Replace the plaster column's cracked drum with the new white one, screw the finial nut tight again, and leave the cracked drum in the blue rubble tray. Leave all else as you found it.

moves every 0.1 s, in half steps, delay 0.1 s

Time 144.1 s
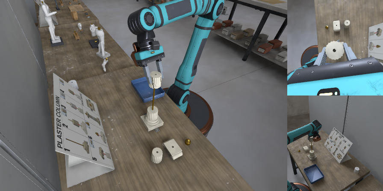C543 R519608387527588462418500443051

hold
R502496501
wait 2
R502496501
R501494503
R501490506
R501488513
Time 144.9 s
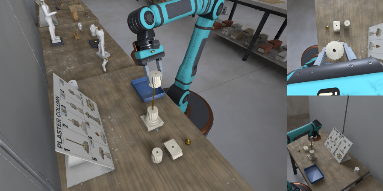C543 R518607387527588462418500443051

R502488526500502500500
R503490541
R504494561500504500500
R503500577500506500500
R504506592500508500500
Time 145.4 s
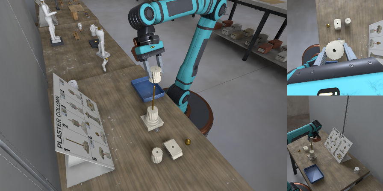C543 R519606396526588461416500445051

R504510599500508500500
R505512603502508501500
R504512606502506501500
R505514608502506501500
R505516610502508501500
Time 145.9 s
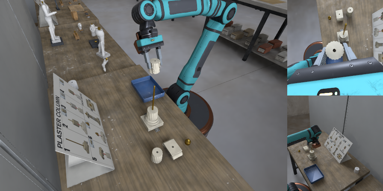C543 R519608417524588459414500450051

R504518604502508501500
R504520599502508501500
R500528587
R500538577502504501500
R500554561503504499500
